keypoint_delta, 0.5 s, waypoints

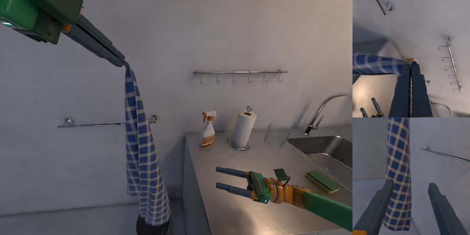R 152 379 264, -96 -1 27, 27 2 96, 54. L -120 7 265, 24 53 81, 28 -84 47, 2. Head -5 28. Camera 1475, 0 47 88, 100 0 0

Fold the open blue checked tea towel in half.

R500500500 L500500500501496502499503497
